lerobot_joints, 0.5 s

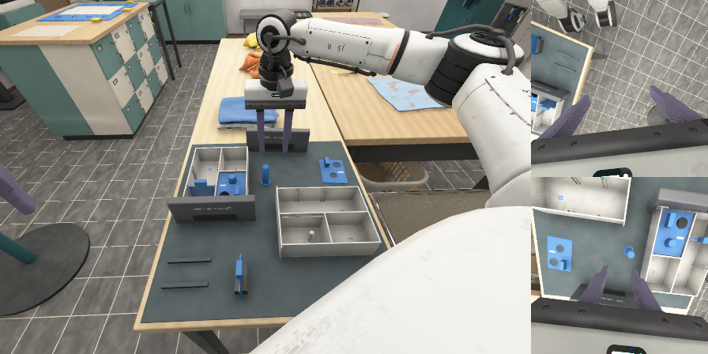R joints 93 51 -90 85 -88 93 -114, 522 -320 100, 1 0 -100, 53 85 0, 48. L joints 104 38 -81 92 -78 107 -123, 471 191 229, 0 0 -100, 0 100 0, 128. Torso joints 358. Base. Head -33 46. Camera 137 -44 475, 58 -38 -72, -55 -84 0
{"right_j1.pos": 93.4, "right_j2.pos": 50.8, "right_j3.pos": -89.8, "right_j4.pos": 84.6, "right_j5.pos": -88.5, "right_j6.pos": 92.9, "right_j7.pos": -114.0, "right_grip.pos": 37, "left_j1.pos": 103.9, "left_j2.pos": 38.3, "left_j3.pos": -80.6, "left_j4.pos": 91.9, "left_j5.pos": -77.9, "left_j6.pos": 107.4, "left_j7.pos": -123.5, "left_grip.pos": 100, "t1.pos": 357.8, "forward.pos": 0.0, "left.pos": 0.0, "turn_left.pos": 0.0, "pan.pos": -33.1, "tilt.pos": 46.0}

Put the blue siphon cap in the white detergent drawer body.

{"right_j1.pos": 90.8, "right_j2.pos": 50.2, "right_j3.pos": -90.2, "right_j4.pos": 91.6, "right_j5.pos": -89.9, "right_j6.pos": 90.3, "right_j7.pos": -106.8, "right_grip.pos": 34, "left_j1.pos": 104.0, "left_j2.pos": 38.3, "left_j3.pos": -80.6, "left_j4.pos": 91.9, "left_j5.pos": -77.9, "left_j6.pos": 107.4, "left_j7.pos": -123.5, "left_grip.pos": 100, "t1.pos": 357.8, "forward.pos": 0.0, "left.pos": 0.0, "turn_left.pos": 0.0, "pan.pos": -33.1, "tilt.pos": 46.0}
